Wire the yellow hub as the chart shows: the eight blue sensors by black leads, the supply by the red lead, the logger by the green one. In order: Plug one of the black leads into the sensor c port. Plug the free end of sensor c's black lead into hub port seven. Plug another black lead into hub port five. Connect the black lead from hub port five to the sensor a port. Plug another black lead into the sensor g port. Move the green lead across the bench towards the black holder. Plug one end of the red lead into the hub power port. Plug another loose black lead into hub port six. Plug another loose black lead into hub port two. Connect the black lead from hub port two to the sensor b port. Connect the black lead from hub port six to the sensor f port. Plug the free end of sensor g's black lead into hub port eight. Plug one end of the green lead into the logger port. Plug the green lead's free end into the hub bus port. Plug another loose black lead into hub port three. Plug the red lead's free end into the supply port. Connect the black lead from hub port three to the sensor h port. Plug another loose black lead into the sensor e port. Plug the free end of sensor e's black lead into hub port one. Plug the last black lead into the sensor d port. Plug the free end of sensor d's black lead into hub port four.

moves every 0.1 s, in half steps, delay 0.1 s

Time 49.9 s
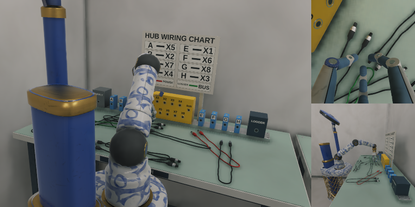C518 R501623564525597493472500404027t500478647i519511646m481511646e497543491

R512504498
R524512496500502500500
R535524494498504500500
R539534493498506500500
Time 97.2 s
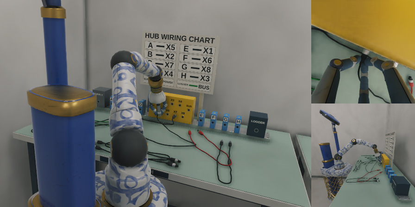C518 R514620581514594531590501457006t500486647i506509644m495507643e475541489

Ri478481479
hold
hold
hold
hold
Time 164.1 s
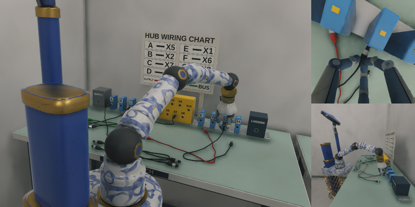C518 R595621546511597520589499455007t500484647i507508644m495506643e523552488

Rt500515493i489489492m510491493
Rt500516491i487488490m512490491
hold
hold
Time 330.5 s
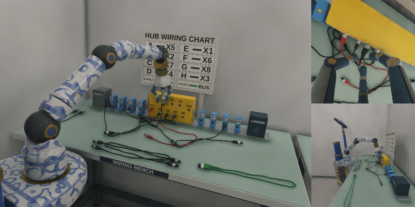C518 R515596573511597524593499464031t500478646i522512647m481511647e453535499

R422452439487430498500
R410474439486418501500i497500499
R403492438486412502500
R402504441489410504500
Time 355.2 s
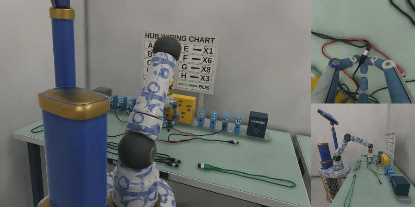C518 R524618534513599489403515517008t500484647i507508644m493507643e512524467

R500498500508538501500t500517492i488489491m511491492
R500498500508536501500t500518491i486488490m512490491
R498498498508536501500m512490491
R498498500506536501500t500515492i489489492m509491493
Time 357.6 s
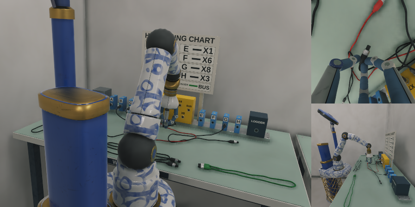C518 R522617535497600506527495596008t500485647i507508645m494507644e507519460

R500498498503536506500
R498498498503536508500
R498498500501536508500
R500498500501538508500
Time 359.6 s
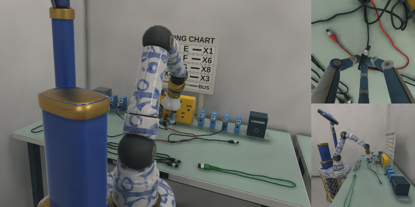C518 R521615535484597520598517494008t500485647i507508645m494507644e504516456

R500500500498536511500
R500498498498536513500t500516492i490490492m509492493
R500498498496536513500t500515493i491490493m508492494
R500498500496536513500
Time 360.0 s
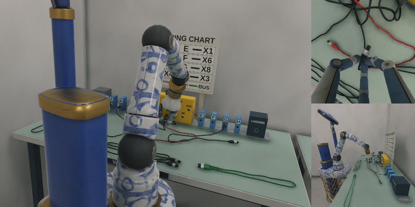C518 R521615535482596523591525468008t500485647i507508645m494507644e504516456

R500498500496536513500i490490493m509492494
R498498500496534513500i491490493m508492494
R498498500496534513500
R498500500496536513500
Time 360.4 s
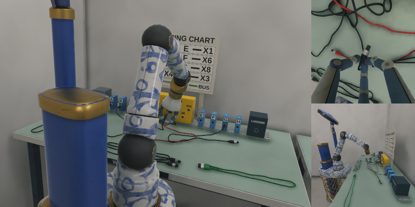C518 R520615536479594526577532445008t500485648i507508645m494507644e504516456

R500500498496536513500
R500498500496534513500
R500498500494534513500
R500498500495536515500
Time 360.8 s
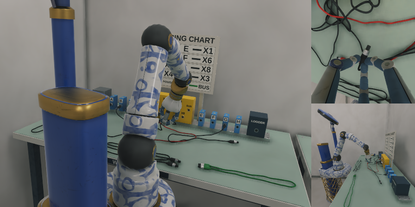C518 R520615536477593529557537427008t500485648i507508645m494507644e503516455

R500498500495536515500
R500498500495534515500
R498498500495534515500
R500500498495534515500
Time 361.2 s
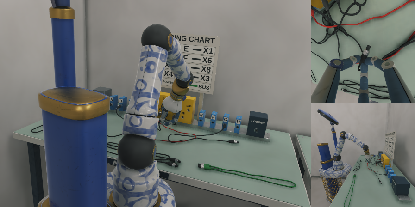C518 R520614536474592531533538414008t500485648i507508645m494507644e503516455

R500498498495534515500
R498498500493534516500
R498498500493534516500
R500500500493534516500
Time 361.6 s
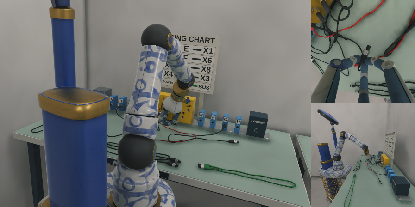C518 R520614536472590534505536407008t500485648i507508645m494507644e503515455

R500498500493532516500
R498498500493532518500
R498498500493532518500
R500500500493530516500
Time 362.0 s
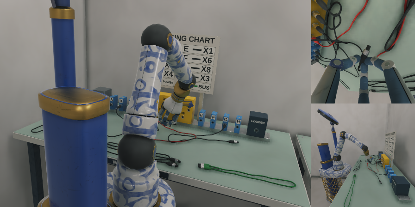C518 R519614536470588536479531407008t500485648i507508645m494507644e503515455

R500500500496520509500
R500500500499508504500
R500498498
hold
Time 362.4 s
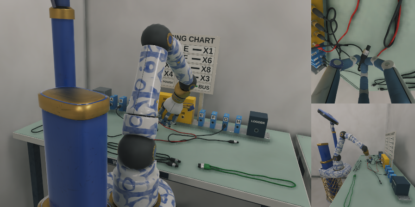C518 R519614536469587538466526410008t500485648i507508645m494507644e503515455

hold
hold
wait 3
R500498500497514507500
R500498500492528514500
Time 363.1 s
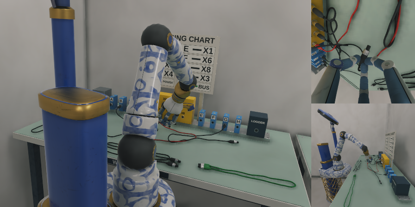C518 R519614536468587538465526410008t500485648i507508645m494507644e503515455

R500498500491532518500
R498500500491532520500
R500500500491532518500
R500498500491532518500
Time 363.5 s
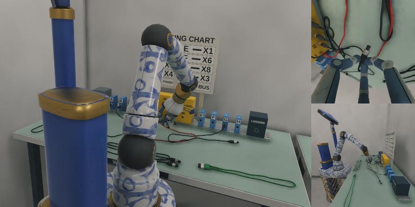C518 R519613536466585540443515419008t500485648i507508645m494507644e503515455

R500498498491532518500
R498498500491530518500m507493495
R494496503494520513500
R491492504497510507500
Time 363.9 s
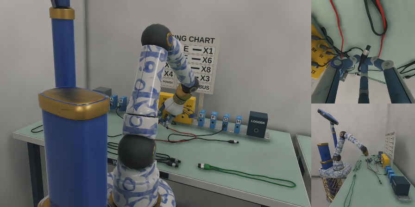C518 R519613536464583542425502433008t500485648i507508645m494507644e503515455

hold
R498496500
hold
hold
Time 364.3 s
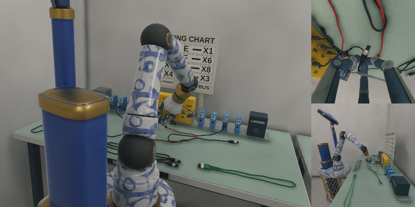C518 R518612537464583542424500435008t500485648i507508645m494507644e503515454

R504488501503492493500
R513476502506484487500
R523462502508474478500
R535452504511464470500
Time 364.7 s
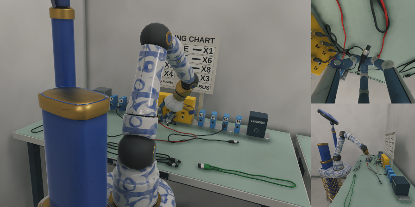C518 R519609537466584542429507430008t500485648i507508645m494507644e502515453

R556446506515454461500
R574446507516444454500t500517491i489489492m509491493
R589456506514438453500t500518491i487488491m511490492
R595468507510438452500t500520489i486486489m513489490
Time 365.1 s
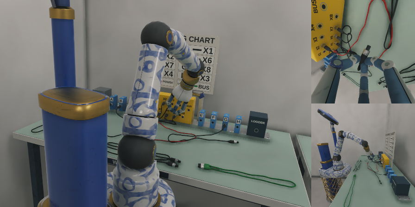C518 R532598538477588541464531412007t500485647i507508645m494507644e503514450

R599482507508436452500
R599492507508436452500
R597506507506436452500
R595518507502436453500
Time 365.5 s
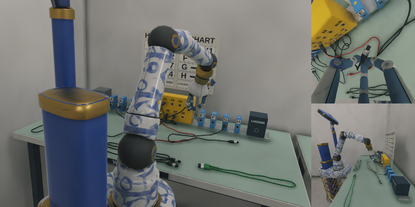C518 R553595539490592538520539410007t500485647i507508645m494507644e508516455

R589534510498434454500
R582550514495434452500
R564568519494434454500
R548580520492436457500
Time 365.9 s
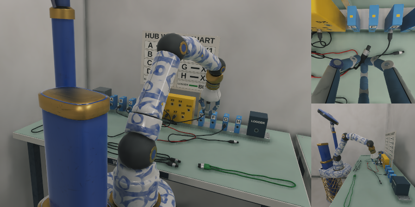C518 R572603542505594534570521432007t500485647i507508645m494507644e516522462

R532576519492452467500
R519566515496470478500
R508552511498486488500
R505538505
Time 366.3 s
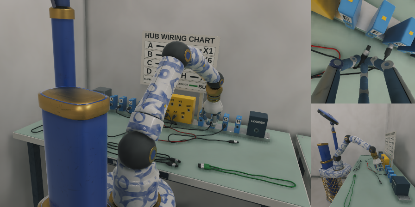C518 R578618545514594532590502456007t500485647i507508645m494507644e520528468

R501518504t500517491i489488491m510491493
Rt500515492i492489493m507493495
hold
Rt500515493
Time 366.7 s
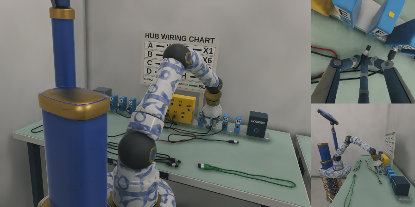C518 R579622546515594532590501456007t500485647i507508645m494507644e521530470

hold
hold
hold
hold
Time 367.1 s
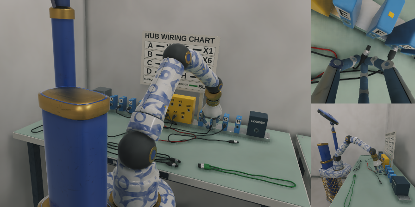C518 R579622546515594532590501456007t500485648i507508645m494507644e521530470

hold
hold
R503498508496498501500
R507494515492498503500
R507494519489498504500
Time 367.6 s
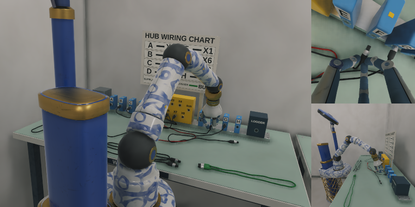C518 R579622547514594530590500457007t500485648i507508645m494507644e522532472

R507496519489498504500
R505498515
R506498511
R504498509
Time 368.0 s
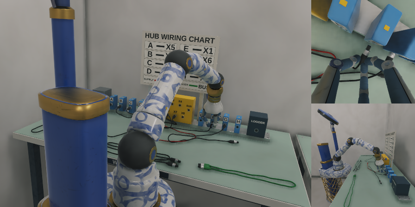C518 R580621550511596524591500458007t500485648i507508645m494507644e523536476

R503500508
R503500506
R503498504
R501498504
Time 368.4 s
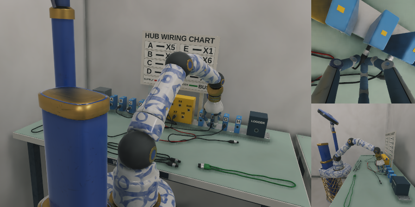C518 R581621552512596525591500458007t500485648i507508645m494507644e524538477

R501498504
R503498504
Rt500517491i490487492m510491493
Rt500519490i489486490m511490491
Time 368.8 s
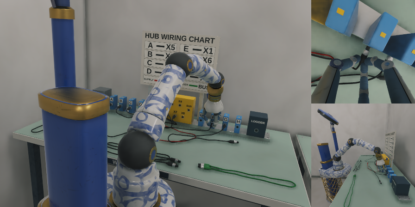C518 R581621552511596524591500458007t500485648i507508645m494507644e524538477

Rt500520489i487485489m513489490
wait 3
R503498504t500523487i484484486m516488487
R503494506t500527483i478481480m521485482
R503494508t500528482i477480479m522484481
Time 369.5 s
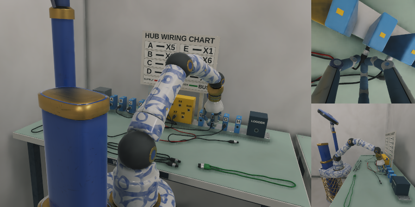C518 R581620552511596524591500458006t500485647i506508645m495506644e524538477

R504496509m522484480
R506496511
R506496513i478479479
R507498515
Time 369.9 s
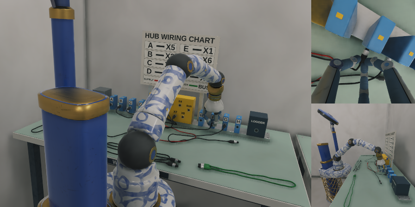C518 R581620553511596524591500458006t500486647i505509645m495507644e525539478

R509498517502500500500
R509496517
R508498513
hold
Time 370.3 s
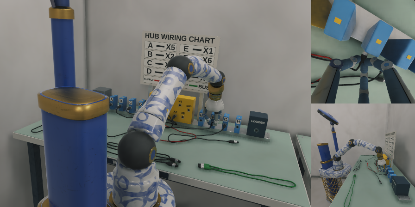C518 R582620555510597523591500458006t500486647i505509644m494507644e526541479

R506498509t500527484i478481479
R503498504
R502500500
R499500496
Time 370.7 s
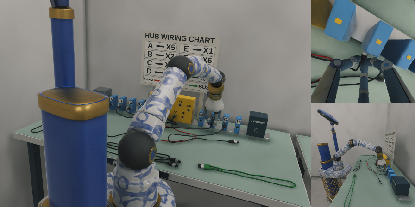C518 R582620555511596524591500458006t500486647i505509645m494507644e525540479

R499498494
R499498494
hold
Ri477481478
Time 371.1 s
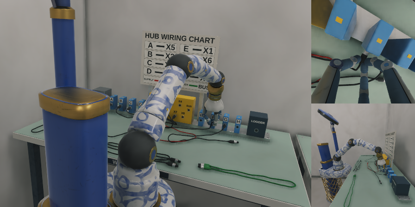C518 R581620554511596525591500458006t500486647i505509645m495507643e525539478

hold
Rt500521488i482485484m517487486
R502498498t500507497i493494496m506495496
Rt500499500i501500500m499500500
Rt500499500i501501500m499501500
R500498498t500499499i501502500m498501500
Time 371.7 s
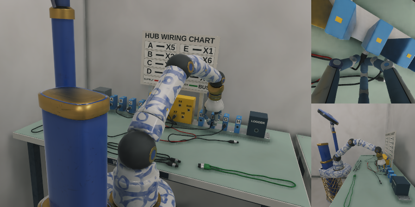C518 R582620554511596525591500458009t500483648i507509645m494507644e525540478

R499492494t500499499i501502500m498502500
R496486491t500496499i506503500m495503500
R496472489t500494500i509502501m492503502
R496456489498506500500t500496500i509501501m491502502
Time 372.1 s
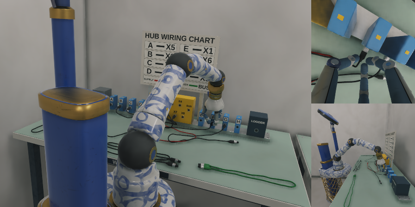C518 R581618553511596525591500458016t500481647i510511645m490509644e524538477

R496434480496532503500i507500501
R499418472493564507500m496501502
R505418459493582507500i502499500m497501501
R515428448493586505500
